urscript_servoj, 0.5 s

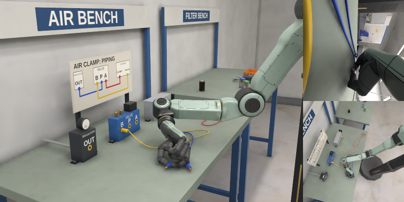R joints -79 26 66 65 -103 -158, -37 562 7, -64 51 -57, -65 -76 5, 2, tips 23 39 127, 25 68 130, 8 52 84, -13 49 75. Torso joints 625. Base. Camera -975 743 500, 96 -13 -26, -14 -99 -2
servoj([-1.3852, 0.4564, 1.1568, 1.1295, -1.8038, -2.7618])
rq_move(251)
set_thumb([0.023, 0.039, 0.127])
set_index([0.025, 0.068, 0.130])
set_middle([0.008, 0.052, 0.084])
set_ring([-0.013, 0.049, 0.075])
set_torso([0.625])
set_base([0.000, 0.000, 0.0000])

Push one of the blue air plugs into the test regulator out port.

servoj([-1.3744, 0.4259, 1.3017, 1.1499, -1.7129, -2.5964])
rq_move(255)
set_thumb([0.024, 0.048, 0.124])
set_index([0.027, 0.058, 0.125])
set_middle([0.008, 0.053, 0.077])
set_ring([-0.013, 0.050, 0.069])
set_base([0.000, 0.000, 0.0004])
